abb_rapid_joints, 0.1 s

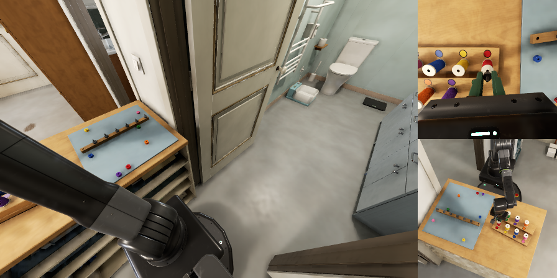R joints -29 37 70 0 73 32, 573 215 112, 0 0 -100, -5 -100 0, 17. Torso joints 396. Base. Head -45 48. Camera -113 -55 576, 47 -47 -74, -71 -71 0
MoveAbsJ [-29.4,37.2,69.8,0.1,72.8,32.2], vmax, fine, tool0;
g_MoveTo 16.7;
Set_torso [396.1];
Set_base [0.0,0.0,0.0];
Set_head [-45.1,48.1];

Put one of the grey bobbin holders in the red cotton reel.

MoveAbsJ [-29.5,37.4,70.2,0.1,72.2,32.3], vmax, fine, tool0;
g_MoveTo 0.3;
